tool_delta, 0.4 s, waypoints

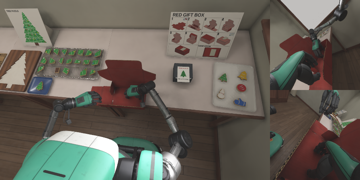R -124 947 330, -1 100 1, -98 -1 18, 64, tips 15 6 124, 21 85 125, 4 85 125, -13 87 122, -27 89 109. L -343 850 276, 35 91 21, -87 40 -29, 25, tips 15 -27 124, 21 -67 126, 4 -67 125, -12 -68 121, -27 -70 109. Base. Camera 1764, -11 92 38, 99 12 0

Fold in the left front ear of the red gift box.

R501499513500501500498t500502500i500500501m500500500l500500500 L548538495502510505500t500500500i500500500m500500500r500500500l500500500 B500500499
